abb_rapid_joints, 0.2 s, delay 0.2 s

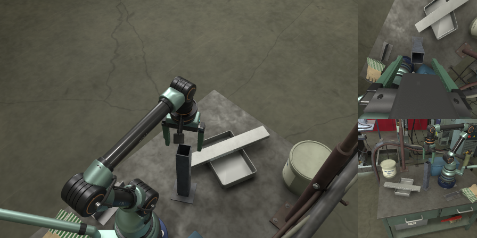R joints 37 -32 122 90 -25, 181 -138 317, 1 0 -100, -21 -98 0, 80. Camera -307 -140 1093, 60 2 -80, 1 -100 -2
MoveAbsJ [37.3,-32.1,122.1,89.5,-25.0], vmax, fine, tool0;
g_MoveTo 80.0;

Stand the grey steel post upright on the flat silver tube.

MoveAbsJ [37.5,-32.1,124.5,87.6,-25.3], vmax, fine, tool0;
